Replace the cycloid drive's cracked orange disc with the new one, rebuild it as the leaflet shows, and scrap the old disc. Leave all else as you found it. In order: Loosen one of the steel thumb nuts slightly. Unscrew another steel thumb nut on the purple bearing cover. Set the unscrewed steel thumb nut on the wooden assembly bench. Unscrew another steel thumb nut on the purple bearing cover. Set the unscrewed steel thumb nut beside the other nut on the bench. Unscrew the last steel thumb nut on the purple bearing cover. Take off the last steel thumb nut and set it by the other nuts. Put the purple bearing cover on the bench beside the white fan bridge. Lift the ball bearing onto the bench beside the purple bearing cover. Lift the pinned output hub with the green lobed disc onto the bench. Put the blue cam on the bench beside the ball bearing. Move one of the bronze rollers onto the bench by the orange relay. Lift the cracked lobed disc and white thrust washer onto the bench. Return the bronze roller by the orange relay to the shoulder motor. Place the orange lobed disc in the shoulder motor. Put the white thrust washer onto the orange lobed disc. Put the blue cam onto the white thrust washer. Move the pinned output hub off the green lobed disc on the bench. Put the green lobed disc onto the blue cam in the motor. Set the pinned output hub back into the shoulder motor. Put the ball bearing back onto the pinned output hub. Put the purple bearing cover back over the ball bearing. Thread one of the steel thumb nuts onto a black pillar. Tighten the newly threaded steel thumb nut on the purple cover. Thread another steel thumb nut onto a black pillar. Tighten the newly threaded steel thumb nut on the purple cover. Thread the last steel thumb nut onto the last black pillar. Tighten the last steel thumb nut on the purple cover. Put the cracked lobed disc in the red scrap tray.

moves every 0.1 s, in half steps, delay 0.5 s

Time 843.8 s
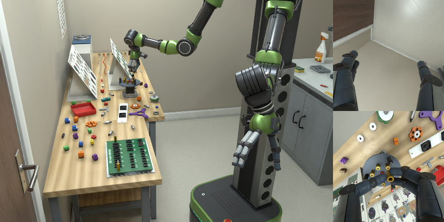C526 R448670750491599491467489406004t500489629i512510630m488509631e529617710 L564632443485588455588533535126t500575645i512426647m488426647e591602538

R480522538
R484526530
R489526522501500502500
R495526513
R497524507
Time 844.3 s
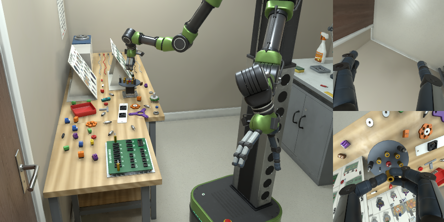C526 R442671760492599489483488402004t500489629i512510630m488510631e523613715 L564632443485588455588533535126t500575645i512426647m488426647e591602538

R499522503
R500520500
R502514499
R502508499
hold
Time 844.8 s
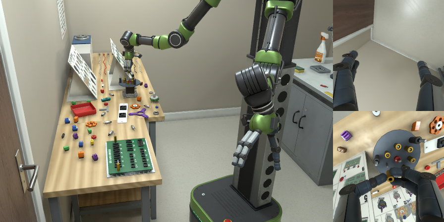C526 R438677767492599489485488402004t500489629i512510630m488510631e518609720 L564632443485588455588533535126t500575645i512426647m488426647e591602538

hold
hold
hold
hold
hold
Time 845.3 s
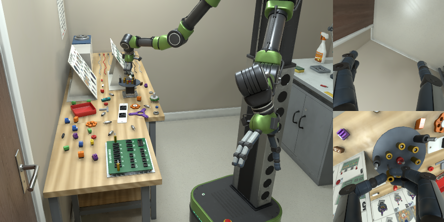C526 R438681767492599489485488402004t500489629i512510630m488510631e517608720 L564632443485588455588533535126t500575645i512426647m488426647e591602538

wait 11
Ri500499500m500498498
hold
hold
hold
Rm500498499
Rt500502499i500499500
hold
R502500499
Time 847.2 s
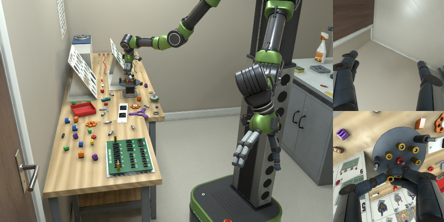C526 R438681767492599489485488402004t500489629i512510631m488509630e517608720 L564632443485588455588533535126t500575645i512426647m488426647e591602538

R503502498
R504502499
R504502499
R506502501
R504504499
R504504499
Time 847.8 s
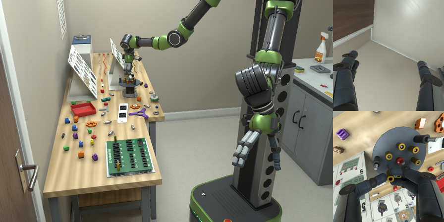C526 R438681767492599489485488402004t500489629i512510631m488509630e517608720 L564632443485588455588533535126t500575645i512426647m488426647e591602538

hold
R503502501
Ri500498499m500499500
hold
hold
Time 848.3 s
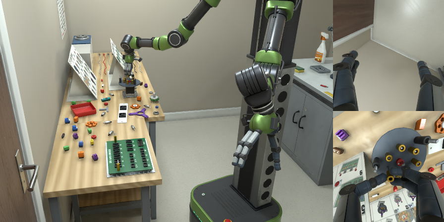C526 R438682766492599489485488402004t500489629i512510631m488509630e517608720 L564632443485588455588533535126t500575645i512426647m488426647e591602538

R503498501
hold
hold
hold
hold
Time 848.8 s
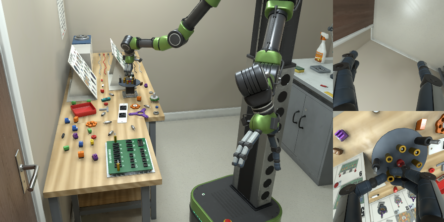C526 R438683766492599489485488402004t500489629i512510631m488510630e517608720 L564632443485588455588533535126t500575645i512426647m488426647e591602538

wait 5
R503500501 L503500501
R503506501e496504501 L503506501e499506498
R503512501e496510501 L503512501e499512498
R501512502e496512501 L501512502e499512498
L501506502
R503500501
hold
hold
hold
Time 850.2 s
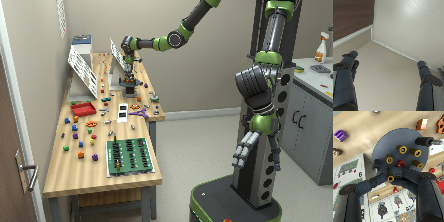C526 R439684766492599489485488402004t500489629i512510631m488510630e517609720 L564634443485588455588533535126t500575645i512426647m488426647e591603538

hold
hold
hold
hold
hold
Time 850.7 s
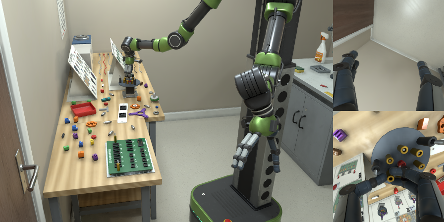C526 R438685766492599489485488402004t500489629i512510631m488510631e518610720 L564634443485588454588533535126t500575645i512426647m488426647e591604538

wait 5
Rt500501500i500499500m500499500
Rt500499500i500501500m500501500
Rt500498500i500502500m500502500
Rt500497500i500504500m500504500
Rt500496500i500505500m500505500
Rt500495500i500506500m500506500
Ri500504499m500504500
Rm500502500
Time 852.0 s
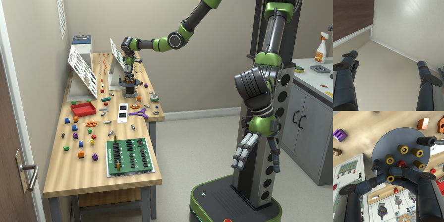C526 R439685766492599489485488402005t500489629i512510631m488510631e518610720 L564634443485588455588533535126t500575645i512426647m488426647e591604538

hold
hold
hold
hold
hold
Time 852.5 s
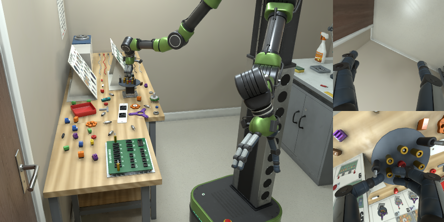C526 R439685766492599489485488402017t500483629i512517631m488517631e518610720 L564635443485588455588533535126t500575645i512426647m488426647e591604538

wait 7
R503494501
R503488501
R502478499
R503470498
R503460498
R502454496
R499450491
R497448482500498500500
R493454466500488500500
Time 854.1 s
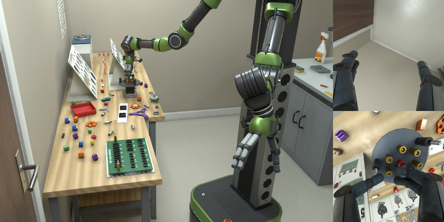C526 R439683766492599490485488402018t500482629i512517630m488517631e518611719 L564634443485588455588533535126t500575645i512426647m488426647e591604538

R488460448502476499500
R481468430503466498500
R476474419503462498500
R474478413503462498500
R475482411503462498500
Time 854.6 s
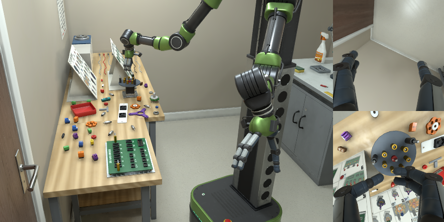C526 R438672764492599490486489402018t500482629i512517630m488517631e519612718 L564634443485588454588533535126t500575645i512426647m488426647e591604538

R475482411504462499500
R474482413504462499500
R475482415504464499500
R475480415503464498500
R475480415503462498500
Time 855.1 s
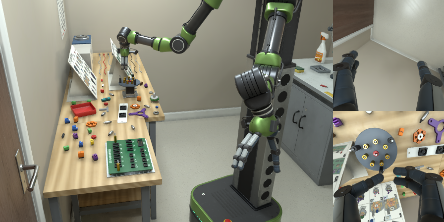C526 R433666747496599491511491401018t500482629i512517630m488517631e520614711 L564635443485588455588533535126t500575645i512426647m488426647e591604538

R472480415503462498500
R472482415504462499500
R472484415504464499500
R473486412503464501500
R472488410500464500500
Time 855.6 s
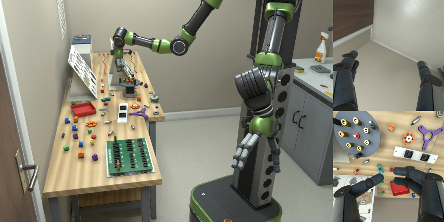C526 R427662728500600494539495408018t500482629i512517630m488517631e520615704 L564635443485588455588533535126t500575645i512426647m488426647e591604538

R472488410498464501500
R470488411498466501500
R468488415498466501500
R470488414500466500500
R470488414500466500500
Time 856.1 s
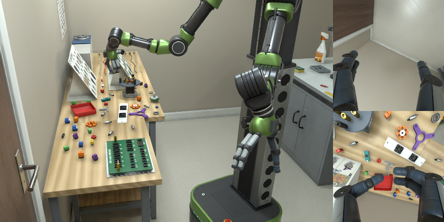C526 R420658708502600498564497423018t500482629i512517630m488517631e517613697 L564635443485588455588533535126t500575645i512426647m488426647e591604538

R472490410500466500500
R471492413498466501500
R471492416498464501500
R471490416498466501500
R470488418498466501500
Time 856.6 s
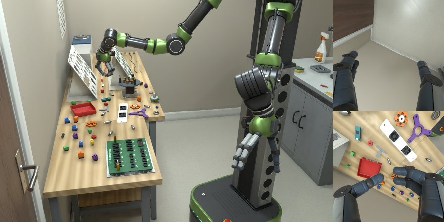C526 R413656688503600498582497443018t500482629i512517630m488517631e512610690 L564635443485588455588533535126t500575645i512426647m488426647e591604538

R474490423498470501500
R477490431498472501500
R482490442498478501500
R484490453498480501500
R487494463500484500500
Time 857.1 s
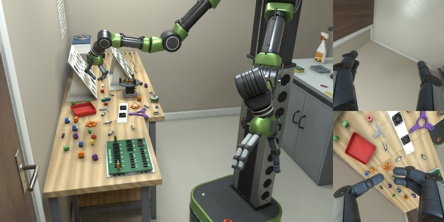C526 R406655668503600499594497467018t500482629i512517630m488517631e506604683 L564635443485588455588533535126t500575645i512426647m488426647e591604538

R491494470500486500500
R494496477500490500500
R498496487498494501500
R499496496498496501500
hold
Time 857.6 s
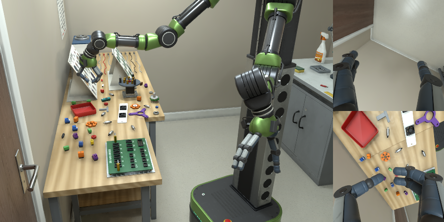C526 R400653654503600499599497486018t500482629i512517630m488517631e500597677 L564635443485588455588533535126t500575645i512426647m488426647e591604538

hold
hold
hold
hold
hold
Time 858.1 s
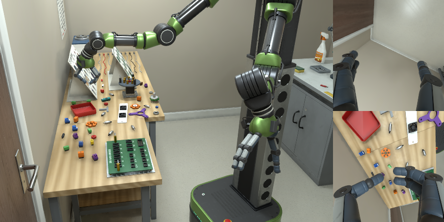C526 R399652649503600500600497492018t500482629i512517630m488517631e498593674 L564635443485588455588533535126t500575645i512426647m488426647e591604538

R503500505
hold
hold
R502498503
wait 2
R502500503 L502500503
R502508503e493500497 L502508503e499508498
R502520503e493514497 L502520503e498520497
R502534503e493528497 L502532503e498534497
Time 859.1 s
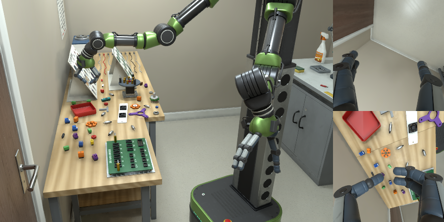C526 R399652649503600499600497493018t500482629i512517630m488517631e498594675 L564635443485588455588533535126t500575645i512426647m488426647e591604538

R501544502e493536497 L501544502e496542498
R501556502e493540497 L501554502e497546499
R501556502e493540497 L501556502e497548499
R502552503e494542499 L502552503e497548499
R502546503e494542499 L502546503e497546499
R502544503e496542498 L502542503e496546498
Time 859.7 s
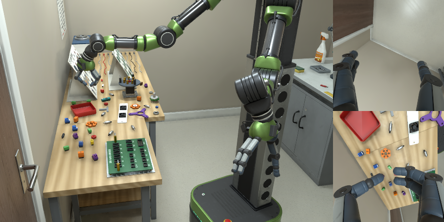C526 R399657650503600499600497493018t500482629i512517630m488517631e498597675 L564639443485588455588533535126t500575645i512426647m488426647e591607538

R502546503e494542499 L499544503e496546498
R502548503e493542497 L499546503e496546498
R502546503e494542499 L499546503e496546498
R501546502e496542498 L501546502e499546498
R502544503e496542498 L502544503e498546497
